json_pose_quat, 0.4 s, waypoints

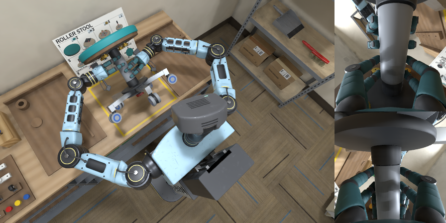R 502 -3 1048, -19 97 -14, -56 1 83, 45, tips 19 -36 131, 19 25 130, -19 25 130, -19 -35 131. L 557 3 1086, 1 -100 -1, 56 1 -83, 45, tips 19 36 131, 19 -25 131, -19 -26 131, -19 35 131. Base. Camera 36 217 1861, 22 -29 -93, -63 -77 9
{"right": {"position": [0.502, -0.003, 1.048], "rotation": [0.126, -0.285, 0.698, 0.645], "gripper": 0.045, "thumb": [0.019, -0.036, 0.131], "index": [0.019, 0.025, 0.130], "middle": [-0.019, 0.025, 0.130], "ring": [-0.019, -0.035, 0.131]}, "left": {"position": [0.557, 0.003, 1.086], "rotation": [0.207, 0.205, 0.680, -0.672], "gripper": 0.045, "thumb": [0.019, 0.036, 0.131], "index": [0.019, -0.025, 0.131], "middle": [-0.019, -0.026, 0.131], "ring": [-0.019, 0.035, 0.131]}, "base": [0.000, 0.000, 0.000]}

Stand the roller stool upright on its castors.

{"right": {"position": [0.504, -0.005, 1.052], "rotation": [0.237, -0.390, 0.665, 0.591], "gripper": 0.030, "thumb": [0.019, -0.006, 0.123], "index": [0.019, -0.003, 0.118], "middle": [-0.019, -0.003, 0.118], "ring": [-0.019, 0.004, 0.118]}, "left": {"position": [0.545, 0.004, 1.105], "rotation": [0.316, 0.316, 0.630, -0.636], "gripper": 0.030, "thumb": [0.019, 0.008, 0.124], "index": [0.019, 0.004, 0.118], "middle": [-0.019, 0.004, 0.118], "ring": [-0.019, -0.004, 0.118]}, "base": [0.000, 0.000, -0.001]}
